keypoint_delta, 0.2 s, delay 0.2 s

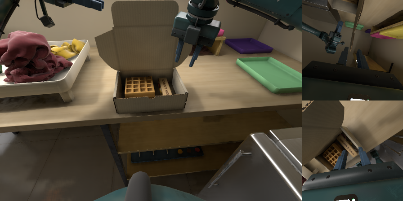R 107 188 403, -8 98 20, 92 15 -37, 37. L -153 52 475, 95 31 10, -10 -1 99, 27. Base. Head -4 42. Camera 344, 0 67 74, 100 0 0

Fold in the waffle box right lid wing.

R529480492507492525483499505 L500500500 B500500500
